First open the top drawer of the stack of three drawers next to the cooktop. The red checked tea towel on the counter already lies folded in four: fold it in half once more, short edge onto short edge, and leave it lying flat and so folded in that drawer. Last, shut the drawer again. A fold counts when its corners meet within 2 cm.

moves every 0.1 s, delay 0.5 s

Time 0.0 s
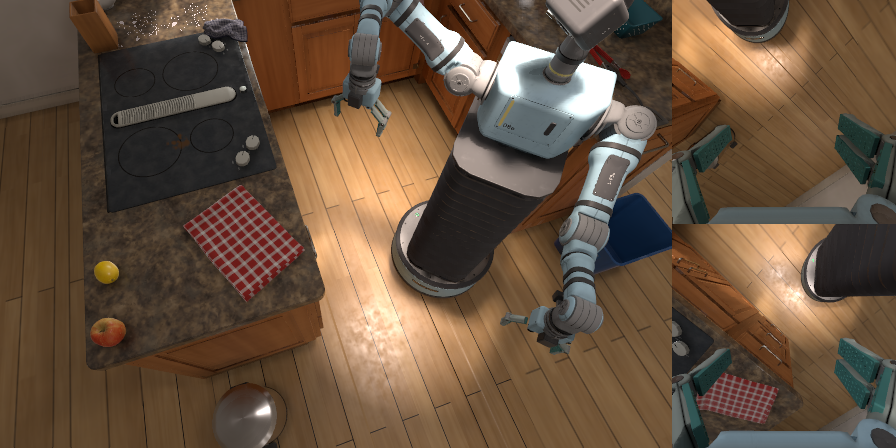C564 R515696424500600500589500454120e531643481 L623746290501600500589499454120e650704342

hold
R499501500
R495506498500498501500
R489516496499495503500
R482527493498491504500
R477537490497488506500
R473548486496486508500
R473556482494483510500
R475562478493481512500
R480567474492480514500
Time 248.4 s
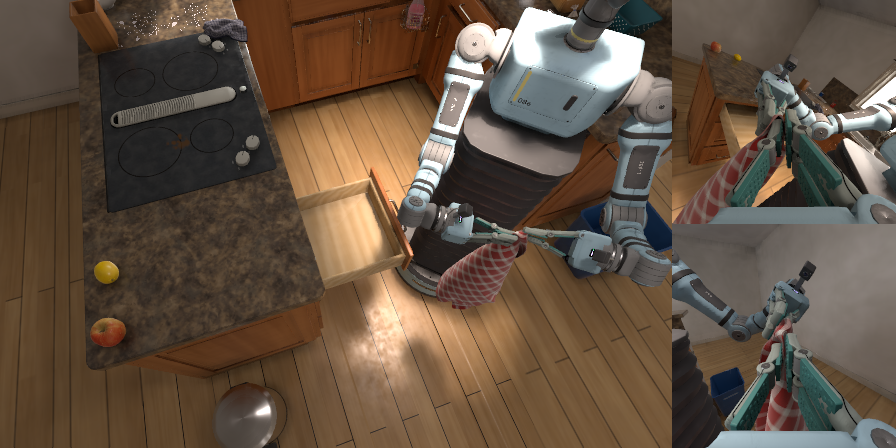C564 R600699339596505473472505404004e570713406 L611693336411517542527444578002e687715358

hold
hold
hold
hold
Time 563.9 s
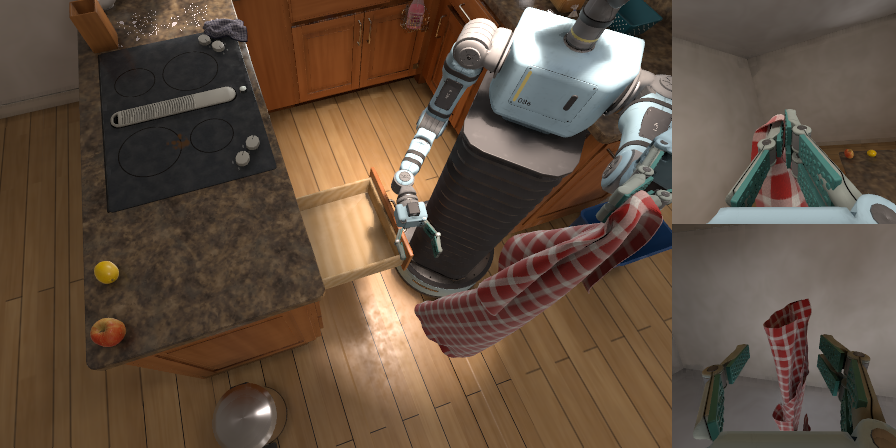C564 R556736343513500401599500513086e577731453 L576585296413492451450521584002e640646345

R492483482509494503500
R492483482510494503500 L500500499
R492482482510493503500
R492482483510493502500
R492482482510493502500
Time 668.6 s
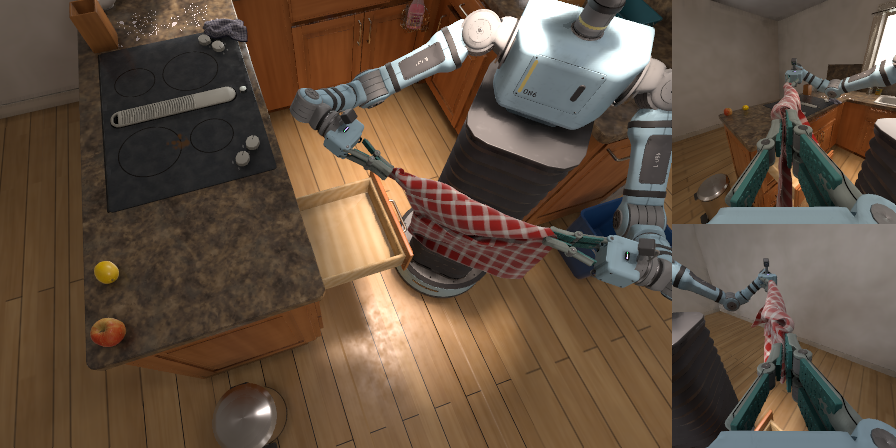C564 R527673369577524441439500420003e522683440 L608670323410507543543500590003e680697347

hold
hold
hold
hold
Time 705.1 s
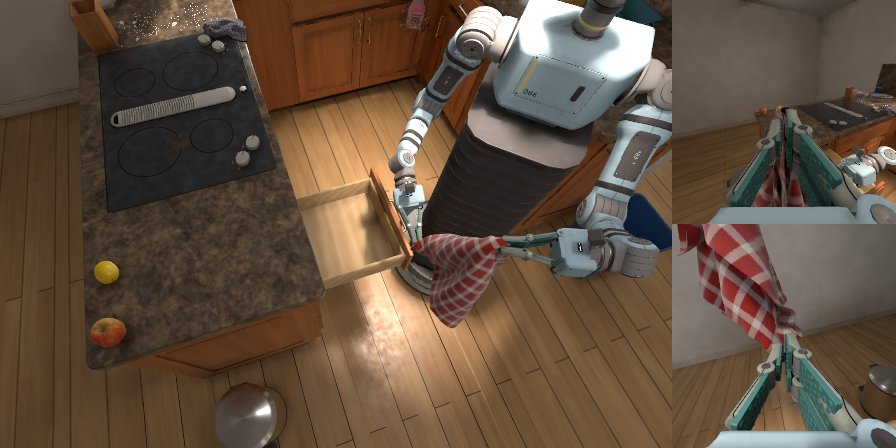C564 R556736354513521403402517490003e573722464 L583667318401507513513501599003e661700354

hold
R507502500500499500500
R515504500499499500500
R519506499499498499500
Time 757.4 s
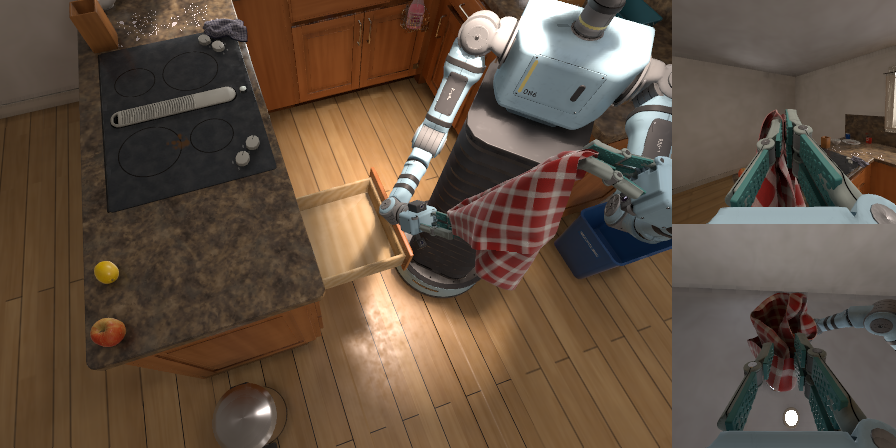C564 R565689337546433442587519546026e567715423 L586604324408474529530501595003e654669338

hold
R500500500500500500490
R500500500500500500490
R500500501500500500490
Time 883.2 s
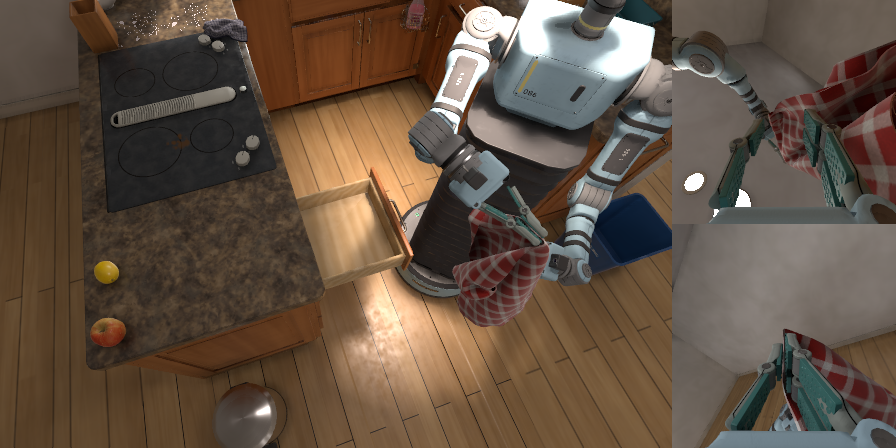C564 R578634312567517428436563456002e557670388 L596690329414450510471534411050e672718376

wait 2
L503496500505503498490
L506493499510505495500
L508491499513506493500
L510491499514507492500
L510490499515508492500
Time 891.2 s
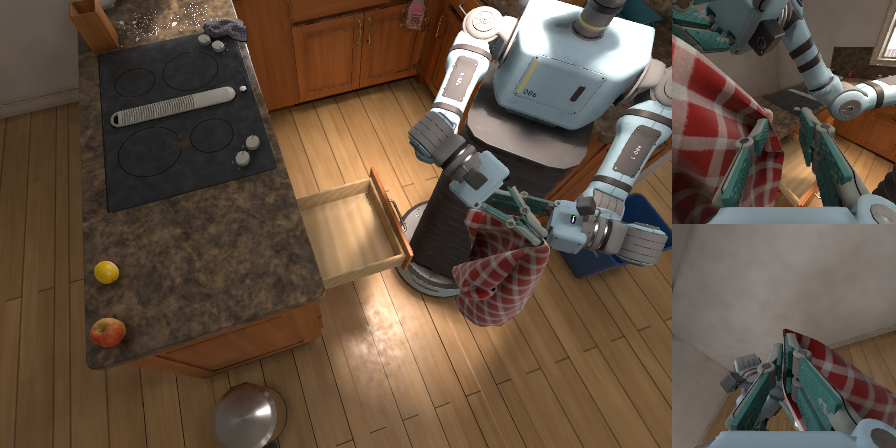C564 R578634312567517428436563456002e557670388 L579659335412521542543501590040e650689350

L494504506
L494504506
L494504506
L494504506501500501500
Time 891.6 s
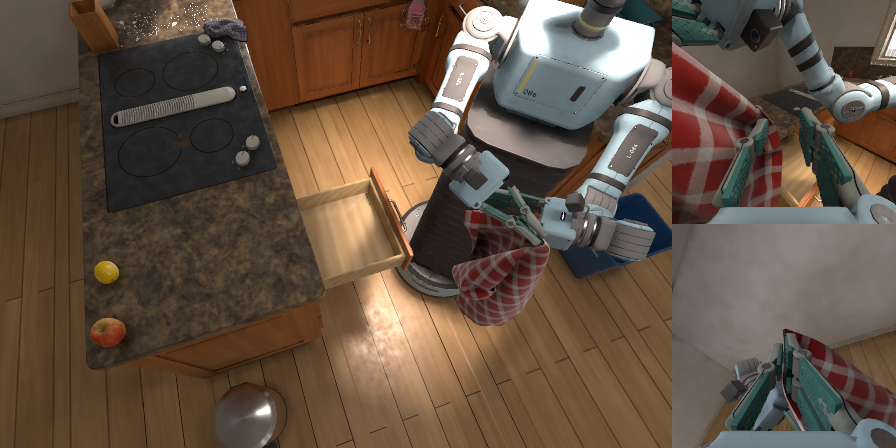C564 R578634312567517428436563456002e557670388 L576661337412521542543500590040e648690352

L494503506
L495504506
L495504506500500501500
L494504506
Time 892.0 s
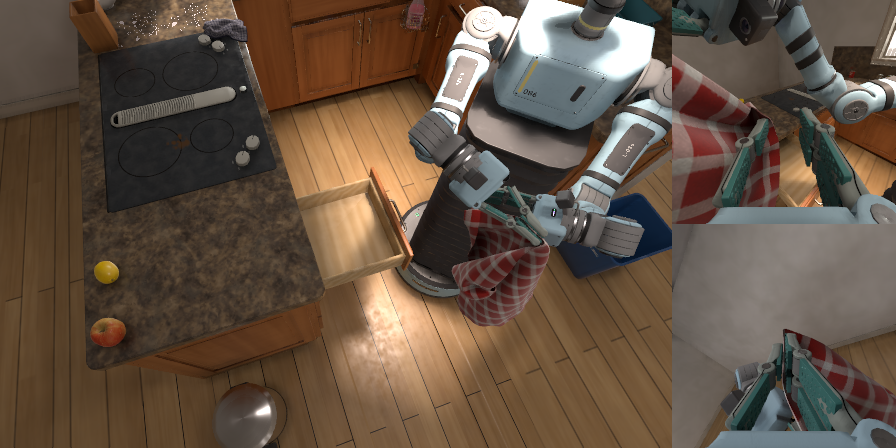C564 R578634312567517428436563456002e557670388 L573662340412521542543501590040e645691355

L494504506
L494505505
L494505505501500501500
L494504505
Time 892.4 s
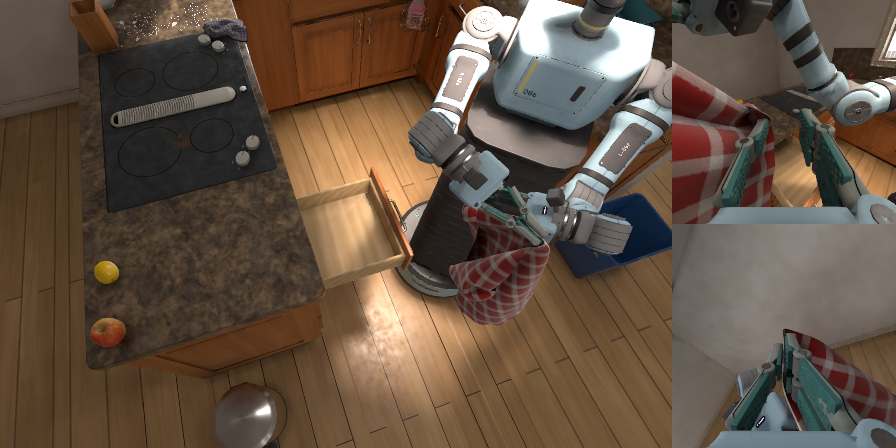C564 R578634312567517428436563456002e557670388 L570664342411519542543500590040e643694358

L495504505
L495504505
hold
hold
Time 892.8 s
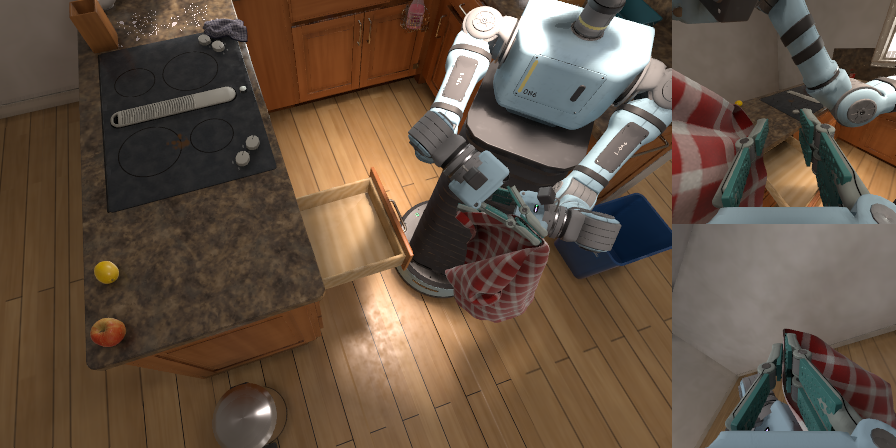C564 R578634312567517428436563456002e557670388 L568666344411519542543501590040e641694361

hold
L500499500500500501500
hold
hold
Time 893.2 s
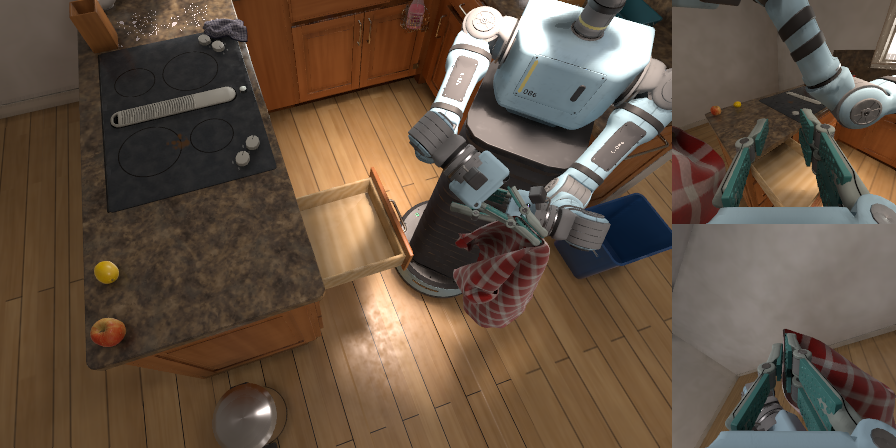C564 R578634312567517428436563456002e557670388 L565668346411518542543500590040e640696364

hold
hold
hold
hold
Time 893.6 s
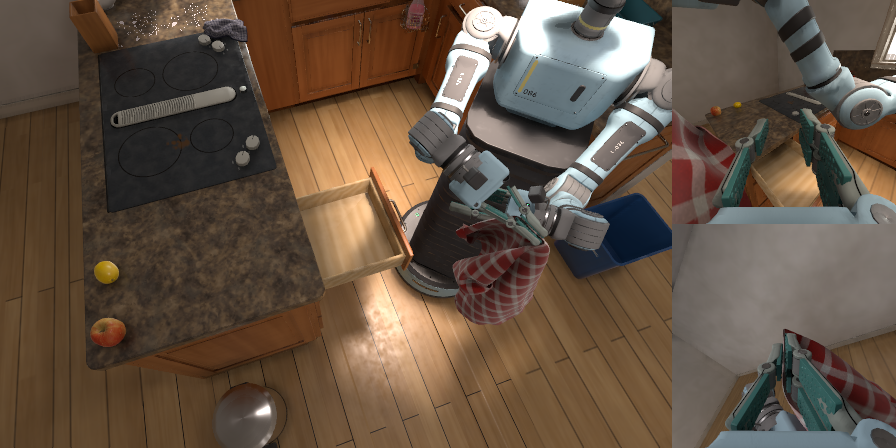C564 R578634312567517428436563456002e557670388 L565668346411517542543500590040e640696364

hold
hold
hold
hold
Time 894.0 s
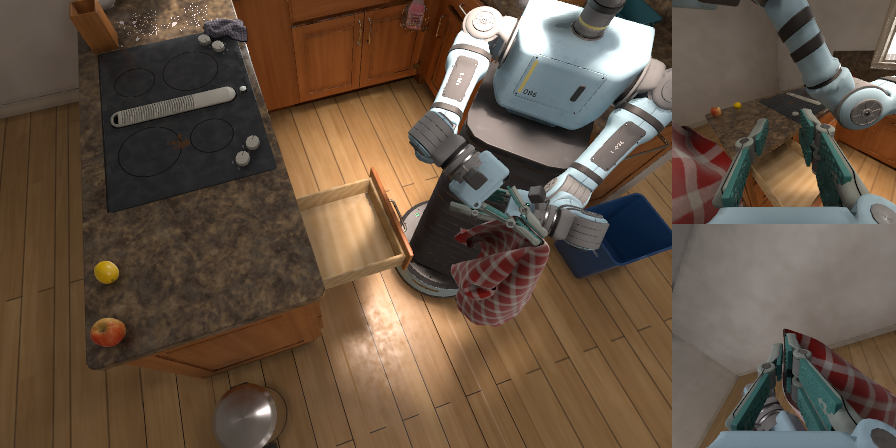C564 R578634312567517428436563456002e557670388 L565668346411517542543500590040e640696364

hold
hold
hold
hold
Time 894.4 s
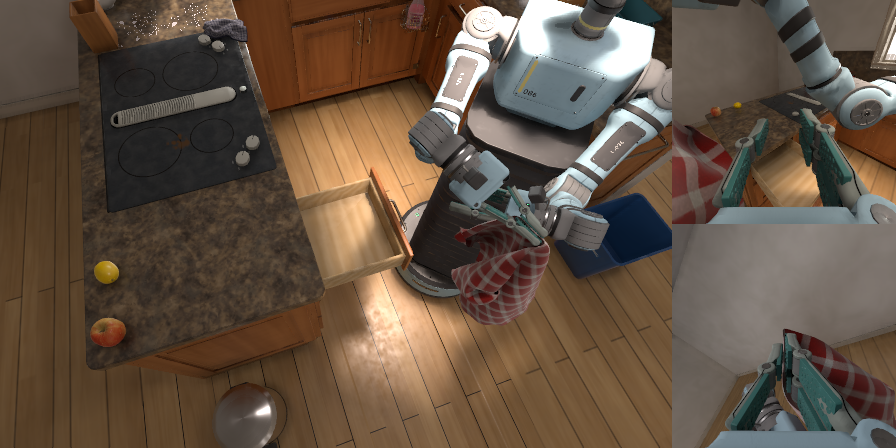C564 R578634312567517428436563456002e557670388 L565668346411517542543500590040e640696364

hold
hold
hold
hold
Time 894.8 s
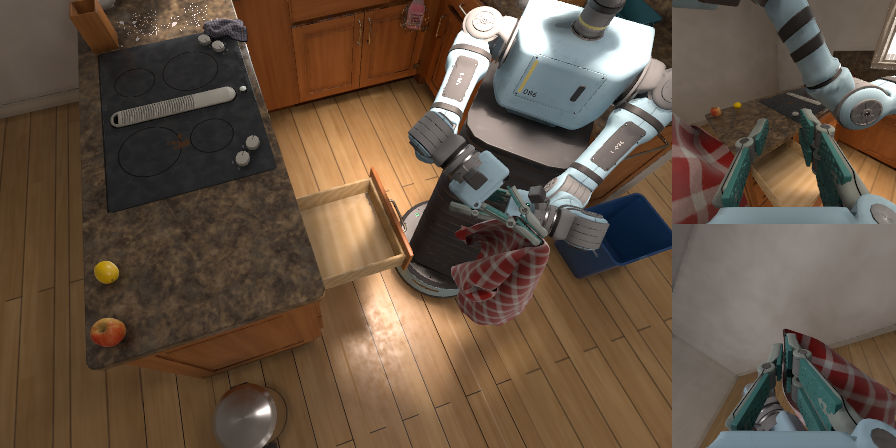C564 R578634312567517428436563456002e557670388 L565668346411517542543500590040e640696364

hold
hold
hold
hold
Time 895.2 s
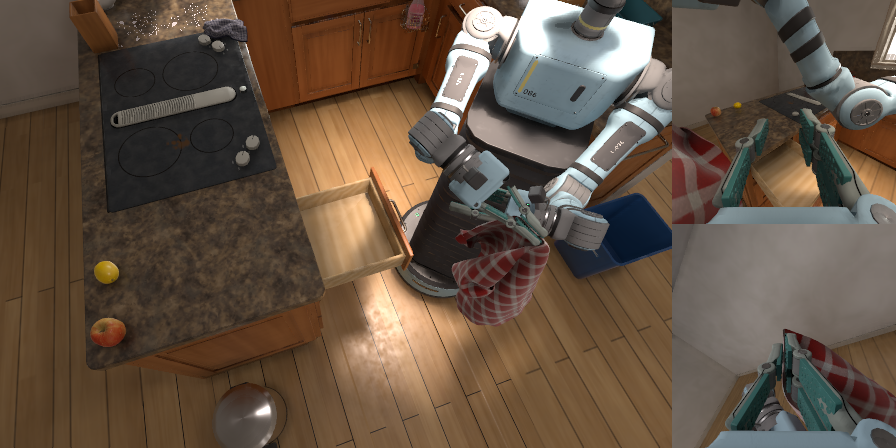C564 R578634312567517428436563456002e557670388 L565668346411517542543500590040e640696364

hold
hold
hold
hold
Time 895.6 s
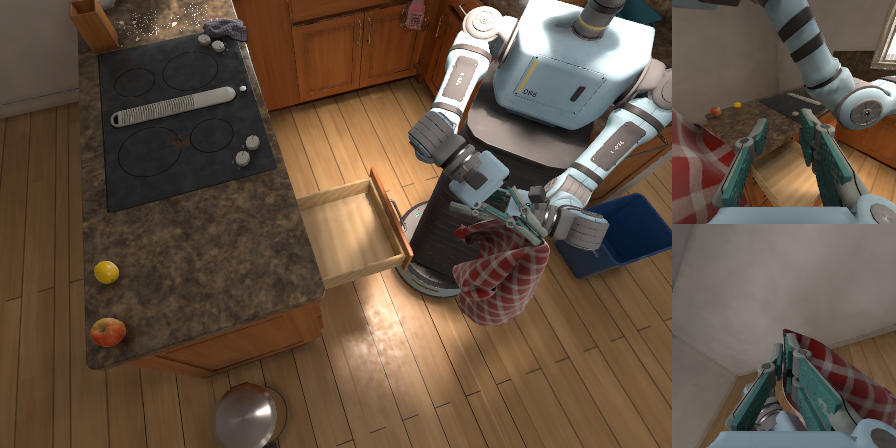C564 R578634312567517428436563456002e557670388 L565668346411517542543500590040e640696364

hold
hold
hold
hold
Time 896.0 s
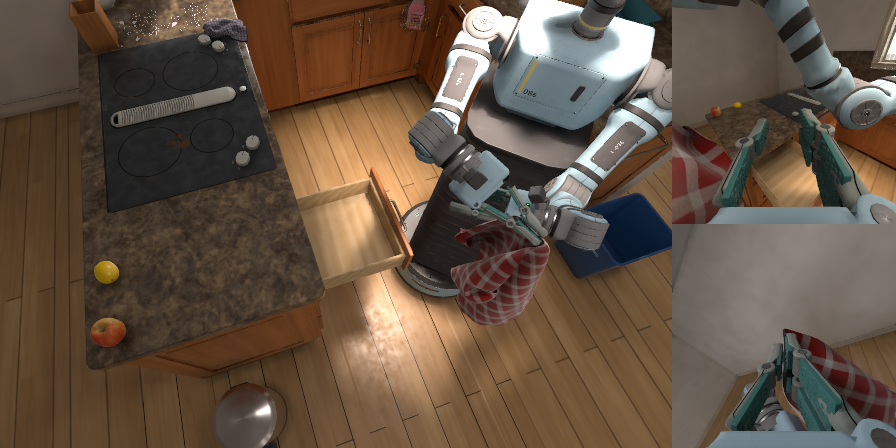C564 R578634312567517428436563456002e557670388 L565668346411517542543500590040e640696364

hold
hold
hold
hold
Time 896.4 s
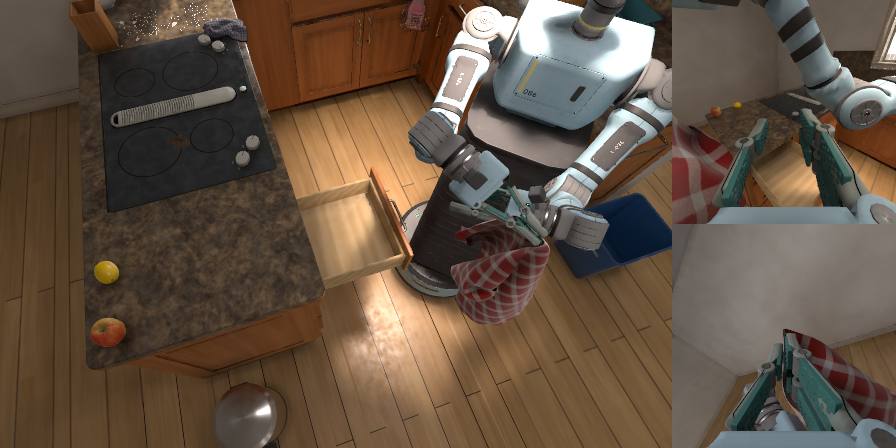C564 R578634312567517428436563456002e557670388 L565668346411517542543500590040e640696364

hold
hold
hold
hold
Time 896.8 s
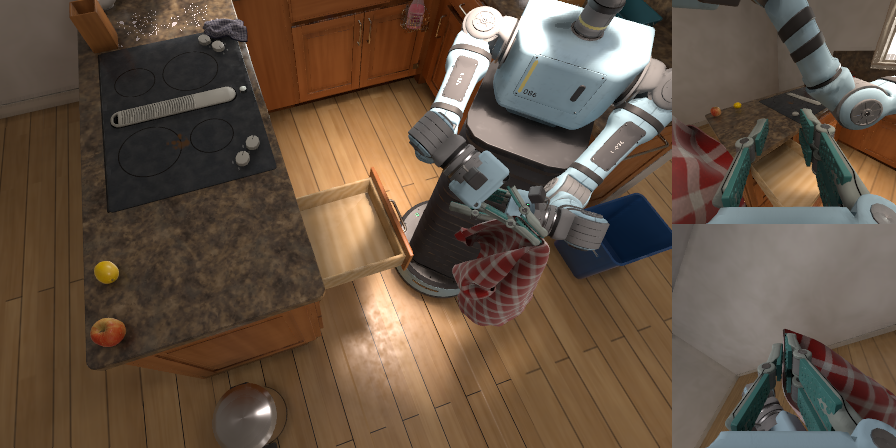C564 R578634312567517428436563456002e557670388 L565668346411517542543500590040e640696364

hold
L508501501
L516501502
L519500503
L519500503
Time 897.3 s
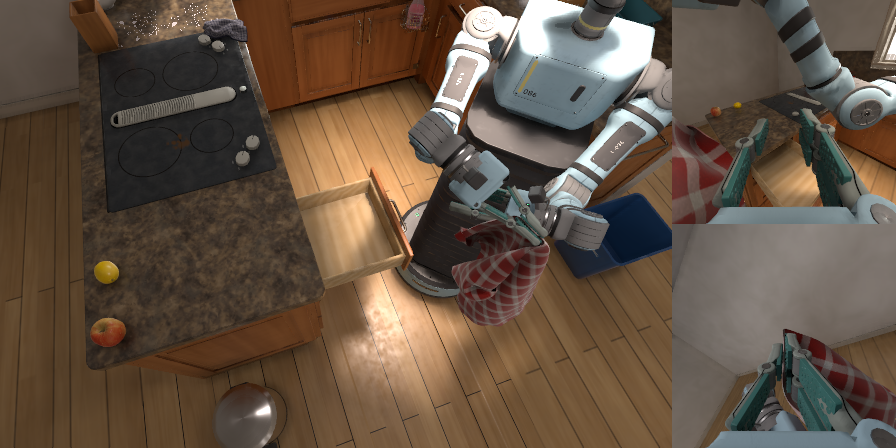C564 R578634312567517428436563456002e557670388 L565668346411517542543500590040e640696364

L519498501
L518497500
L519497498500500500500
L520496495500499501500
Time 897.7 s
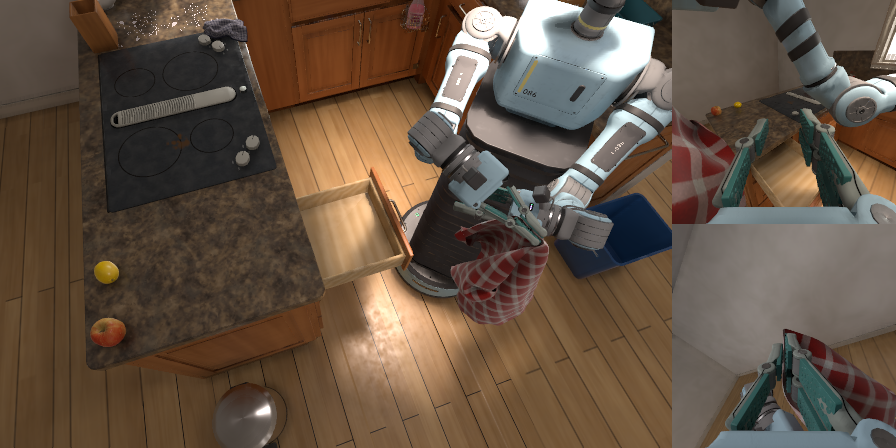C564 R578634312567517428436564456002e557670388 L568668347411517542542501591040e642697364

L519494492501498502500
L519493491501497502500
L519493490501497502500
L519492490501497502500
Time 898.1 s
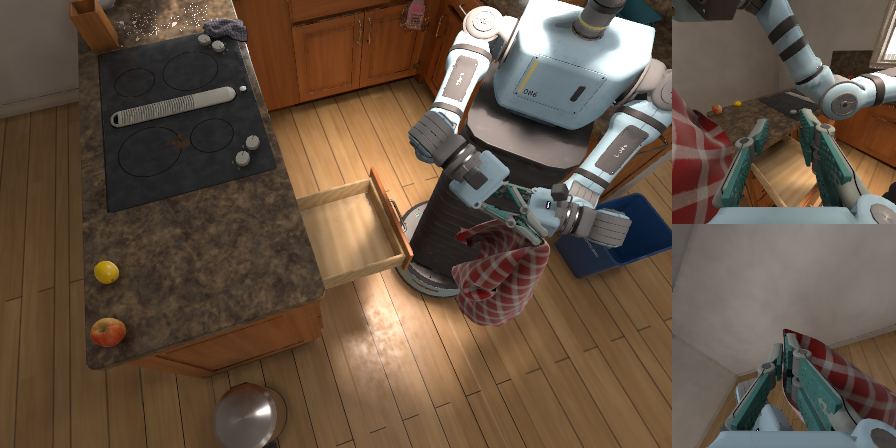C564 R578634312567517428436563456002e557670388 L576667347411517542542501591040e647700362

L518493490501497502500
L518493490501497503500
L519493489501497503500
L519492488501497502500
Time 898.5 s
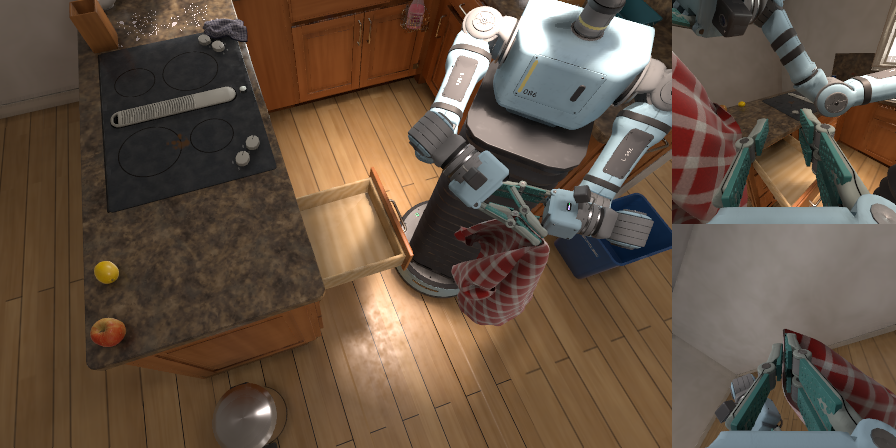C564 R578634312567517428436564456002e557670388 L585665344409515538539501592040e655701358

L519492488501497502500
L518493489501498502500
L511495494500498502500
L503498498500499501500
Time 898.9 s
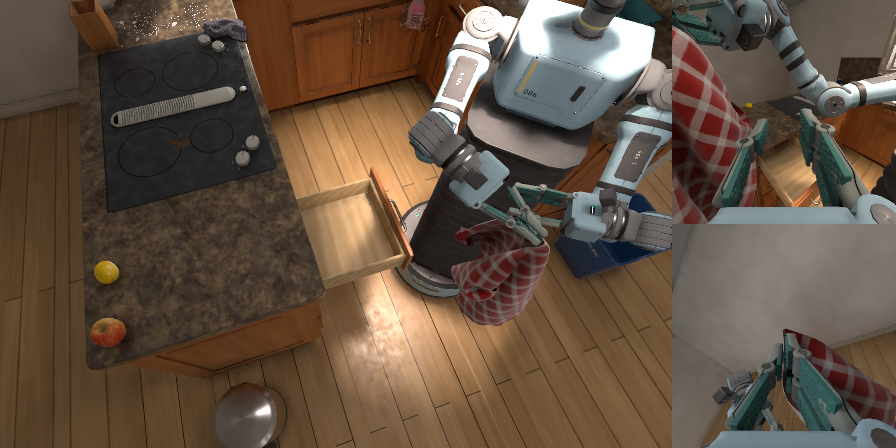C564 R578634312567517428436564456002e557670388 L593662339407512534535501594040e665702354

hold
hold
hold
hold
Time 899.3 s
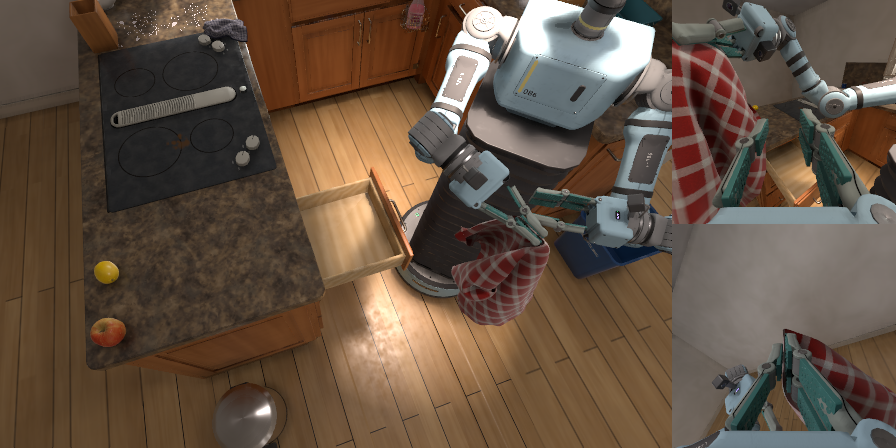C564 R578634312567517428436563456002e557670388 L601658334405510531531500595040e675700350

hold
hold
hold
hold
